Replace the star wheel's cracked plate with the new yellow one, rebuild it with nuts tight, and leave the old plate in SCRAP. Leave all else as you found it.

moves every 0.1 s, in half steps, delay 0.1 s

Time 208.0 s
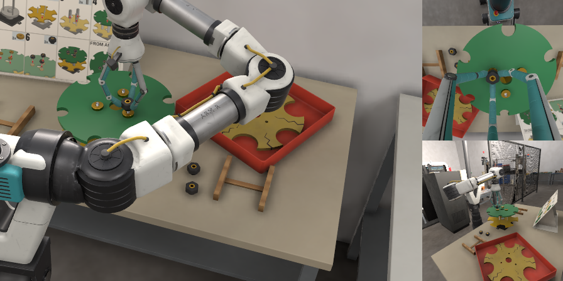C543 R461736527499600499430500571026t500481698i517510698m484510698e537684486

R497504498501592498500
R497500498500626500500e505490491
R497498498500644500500
R497498498500650500500i477489491m522486491
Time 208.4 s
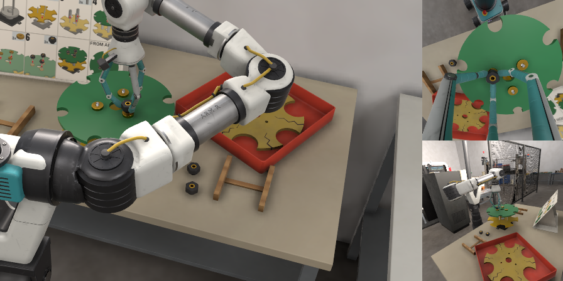C543 R461738527500600500462500593026t500481698i517509698m485510698e537684486

R497498498498652499500
R497498498498652499500e504488493
R497498498500652500500
R497496498500652500500
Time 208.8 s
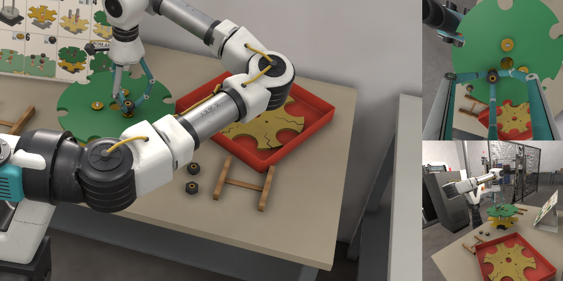C543 R461738527500600499543501590026t500481698i517510698m484510698e537682486

R497496498500652500500e507486488
R497496498500654500500
R497496498498654499500
R497498498498654499500
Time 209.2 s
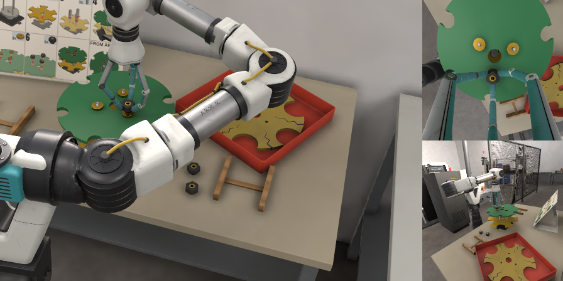C543 R461738527499600499596501527026t500481698i517510698m484510698e537679485

R497496501498652499500e506488490
R498496499500652500500
R498496499501652498500
R498496499501652498500e505484491
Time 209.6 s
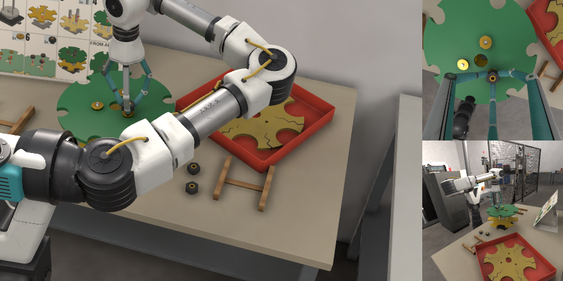C543 R461738527499600499584500446026t500481698i517510698m484510698e537677484

R498496499498652499500
R498496499498654499500
R498496499500654500500e502482489
R498496499500654500500
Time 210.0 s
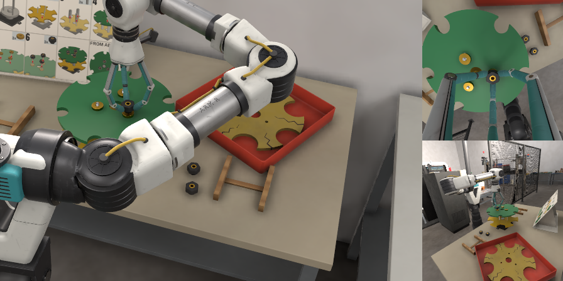C543 R461738527499600499515499401026t500481698i517510698m484510698e537675483

R497496498500652500500
R497496498498652499500e503482490
R497496498498652499500
R497496498498652499500
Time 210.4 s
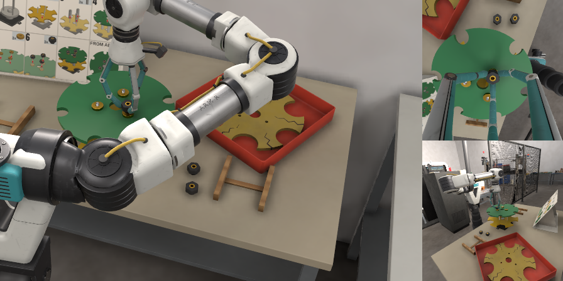C543 R461738527499600500436499423026t500481698i517510698m484510698e537671482

R498496496498654499500
R498494496498654499500e501482491
R497490498498648499500
R497490498500608500500
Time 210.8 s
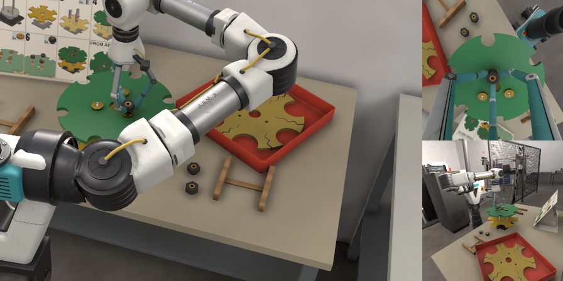C543 R461738527499600500400499498026t500481698i517510698m484510698e537668481

R498490496500562500500
hold
hold
R497492498
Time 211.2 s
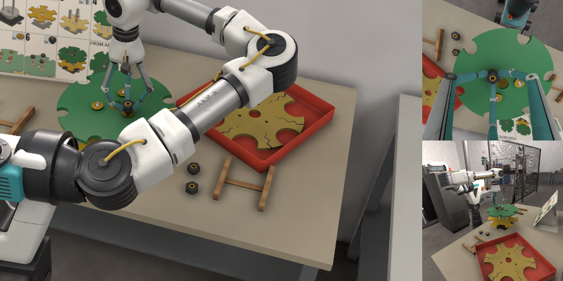C543 R461738527499600500410500543026t500481698i517510698m484510699e537667481

hold
Rt500507498i488494496m512493496
R497494498501498498500t500501500i499500500m500500501
R497496498501496498500t500499500i501500500m499500500
R497498498500494500500t500499500i501501500m499501500
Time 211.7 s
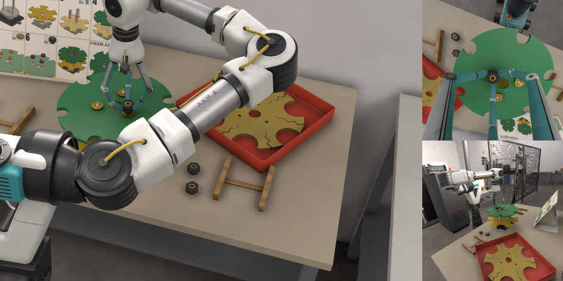C543 R461738527500600500410500544028t500479699i518511699m483511700e537666481

R497498498500486500500t500498499i501501499m499501499
R498500499500472500500t500498500i502501500m498501500
R499498497500444500500t500494500i504502500m495503500
R499500497500406500500t500495501i505502501m495503500e505514499
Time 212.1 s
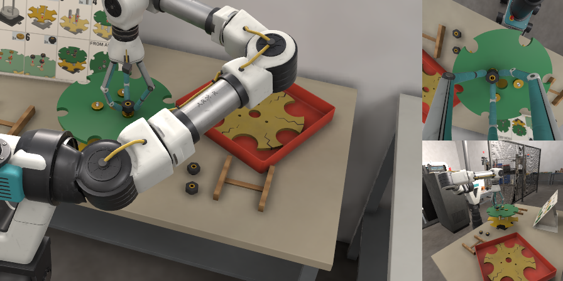C543 R461737527500600500406500534033t500477698i520512698m481512699e537667481

R498498499500376500500i504502501m496502500
R497498498502358501500
R497498498502352501500e507520500
R498498496502348501500m499500500
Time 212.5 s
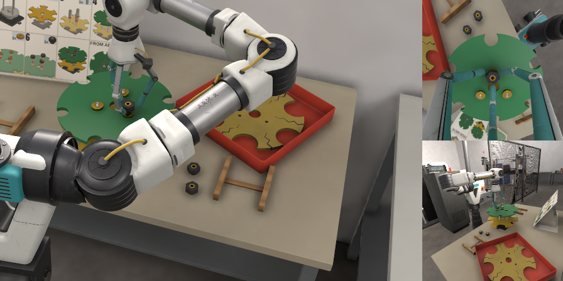C543 R461738527499600500405499469043t500472699i524514699m476514699e537669481

R498498499503348499500
R498498499501346498500
R498498499501346498500e506518501
R497498498500346500500
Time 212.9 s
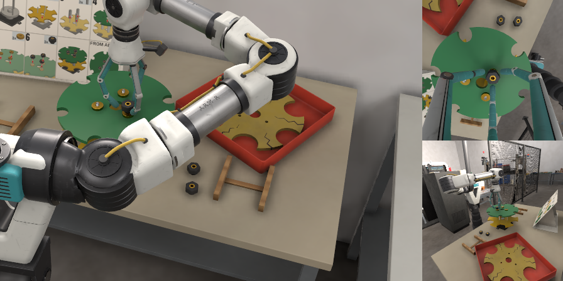C543 R461738527499600500471499404043t500472699i524514699m476514699e537673483

R497498498502348501500
R497498498502348501500
R498498499502348501500e505518499
R499498497500346500500
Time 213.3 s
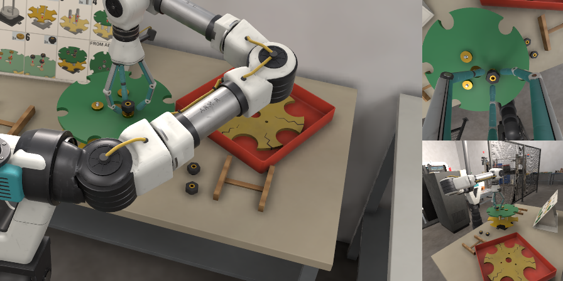C543 R461738527499600500543500410043t500472699i524514699m476514699e537675483

R497498498500346500500
R497498498500346500500
R497498498502348501500e503512499
R497498498502348501500
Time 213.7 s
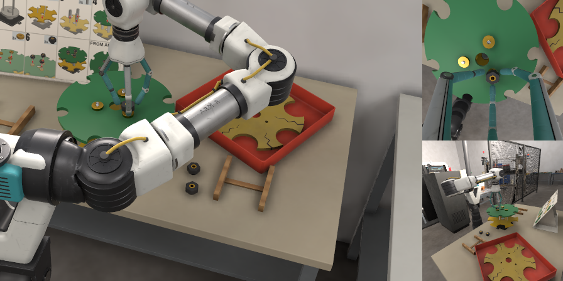C543 R461738527500600499596500473043t500472699i524514699m476514699e537678484

R497496498502348501500
R497496498502346501500
R498498499500346500500
R498498499500346500500e502514501
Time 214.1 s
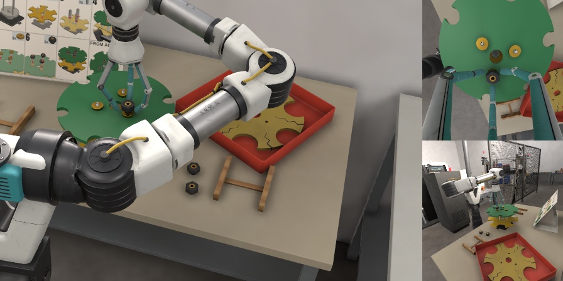C543 R461738527499600499584501555043t500472699i524514699m476514699e537680485

R497498498500348500500t500504500i495497500m504498500
R497498498502348501500t500510500i491495500m509495500
R497498498502368501500t500502500i496498499m504498499
R499498497500402500500t500509498i488493496m512493497
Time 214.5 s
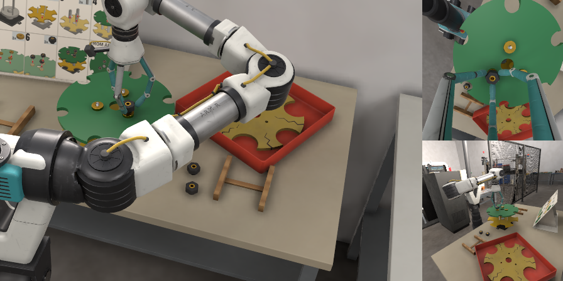C543 R461738527500600499514501599031t500478699i518510700m481511699e537682486

R498498499500468500500t500514495i481489492m519489493
R497498498500544500500t500518494i477487491m522487491e504492493
R497498498501606498500t500516495m522489492
R497496498499640497500m521488492
